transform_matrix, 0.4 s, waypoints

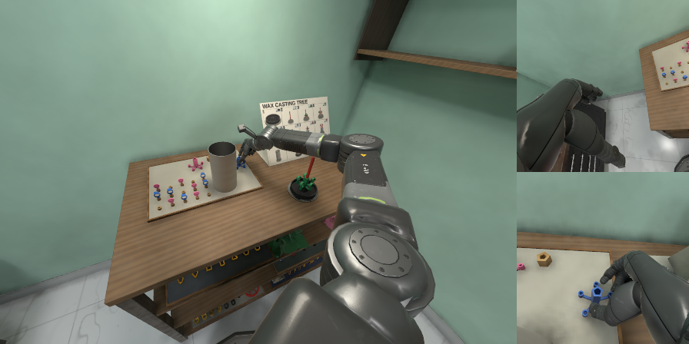R 579 -535 58, 32 34 -88, 73 -69 0, 22, tips 15 21 124, 15 72 125, 6 44 74, -10 40 66, -22 39 59. L 367 50 510, 0 1 -100, -100 0 0, 96, tips 15 12 123, 21 -106 124, 4 -106 125, -13 -107 122, -28 -104 102. Head -49 37. Camera 96 -68 530, 48 -60 -64, -75 -66 6
right matrix: 0.605 0.728 0.323 0.579 0.642 -0.686 0.342 -0.535 0.471 0.001 -0.882 0.058; gripper: 0.022; thumb: 0.015 0.021 0.124; index: 0.015 0.072 0.125; middle: 0.006 0.044 0.074; ring: -0.010 0.040 0.066; little: -0.022 0.039 0.059
left matrix: -0.002 -1.000 -0.004 0.367 -1.000 0.002 0.005 0.050 -0.005 0.004 -1.000 0.510; gripper: 0.096; thumb: 0.015 0.012 0.123; index: 0.021 -0.106 0.124; middle: 0.004 -0.106 0.125; ring: -0.013 -0.107 0.122; little: -0.028 -0.104 0.102
head: -0.854 0.639

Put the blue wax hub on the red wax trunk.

right matrix: 0.607 0.727 0.321 0.579 0.643 -0.687 0.340 -0.535 0.468 0.000 -0.884 0.052; gripper: 0.020; thumb: 0.015 0.023 0.124; index: 0.015 0.071 0.125; ring: -0.010 0.041 0.065; little: -0.021 0.039 0.059
left matrix: -0.001 -1.000 -0.004 0.367 -1.000 0.001 0.005 0.050 -0.005 0.004 -1.000 0.510
